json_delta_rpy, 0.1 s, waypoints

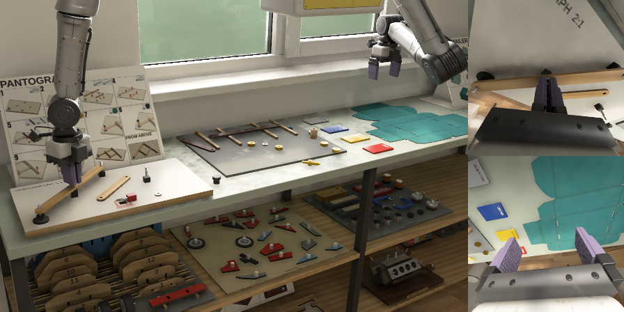R 165 -447 189, 0 0 -100, 0 -100 0, 94. L 43 699 70, 0 0 -100, 44 -90 0, 4. Base. Camera -1130 929 600, 80 -47 -38, -50 -87 2

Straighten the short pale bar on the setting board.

{"right": {"position": {"x": -0.1, "y": -0.1, "z": 0.0}, "rotation": {"roll": 0.0, "pitch": -0.2, "yaw": -0.1}}, "left": {"position": {"x": 0.4, "y": -0.1, "z": -1.1}, "grip": 0.00}, "base": {"forward": 0.2, "left": 0.2, "turn_left": 0.0}}
